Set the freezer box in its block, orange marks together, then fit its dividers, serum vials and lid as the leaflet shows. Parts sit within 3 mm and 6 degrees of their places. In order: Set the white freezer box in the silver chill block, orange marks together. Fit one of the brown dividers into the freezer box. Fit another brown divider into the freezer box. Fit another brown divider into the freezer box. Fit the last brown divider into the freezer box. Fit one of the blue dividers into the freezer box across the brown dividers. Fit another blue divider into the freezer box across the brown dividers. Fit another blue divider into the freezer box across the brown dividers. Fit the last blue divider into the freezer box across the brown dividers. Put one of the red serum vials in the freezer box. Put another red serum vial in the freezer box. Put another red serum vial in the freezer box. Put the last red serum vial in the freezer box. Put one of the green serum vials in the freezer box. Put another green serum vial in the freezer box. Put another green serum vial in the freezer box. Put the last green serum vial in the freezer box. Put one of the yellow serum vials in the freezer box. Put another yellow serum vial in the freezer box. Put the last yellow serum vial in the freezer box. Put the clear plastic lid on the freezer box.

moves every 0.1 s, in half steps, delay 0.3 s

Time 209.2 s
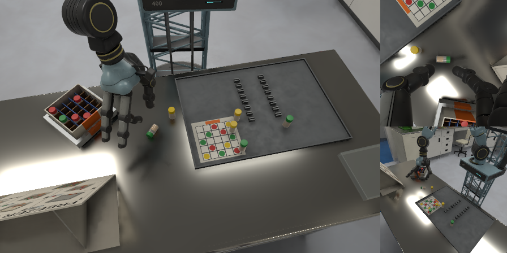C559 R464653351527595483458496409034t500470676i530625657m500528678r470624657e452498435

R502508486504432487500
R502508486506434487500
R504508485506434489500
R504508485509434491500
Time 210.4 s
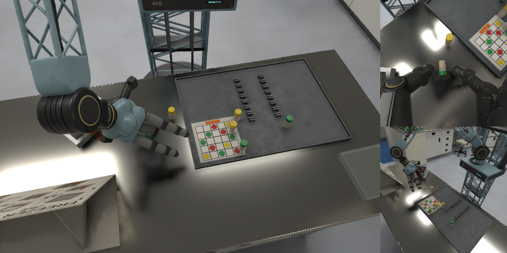C559 R466659344530583547584500446034t500470676i530625657m500528678r470624657e434530402

R500510500500500502500
hold
R500500500500500500500
hold
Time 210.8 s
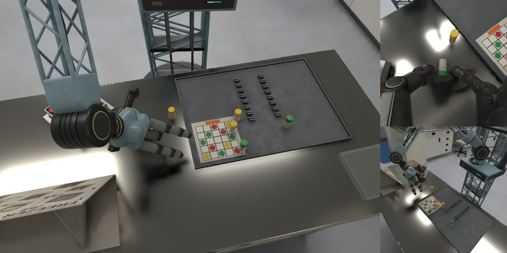C559 R466665344527582550588500452034t500470676i530625657m500528678r470624657e435534398

R500502500
R502518498500498500500
R501536496500496500500
R499540496
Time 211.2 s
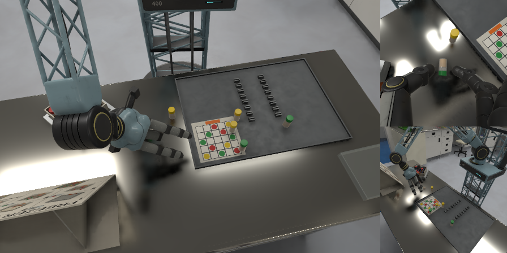C559 R466666344527582550588500452034t500470676i530625657m500528678r470624657e435535398

R500534500
R500524502
R502518500
hold
